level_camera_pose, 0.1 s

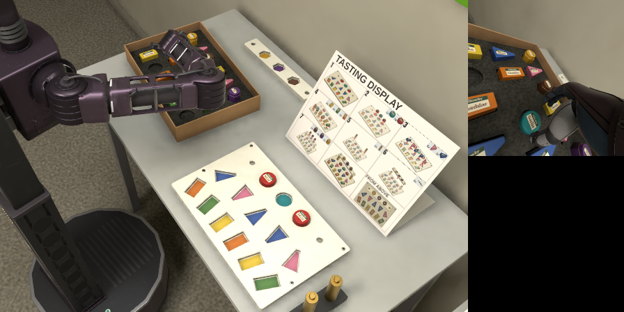R -128 1041 1173, 0 100 0, 53 1 85, 57, tips 12 5 104, 20 74 106, 6 74 105, -8 34 55, -18 33 50. Base. Camera 1119, 0 78 62, 100 0 0
R468760543500600500553501585057t500500500i500500500m500500500r500500500l500500500 B500500500

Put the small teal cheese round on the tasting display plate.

R468761543500600500553500585056r500501500
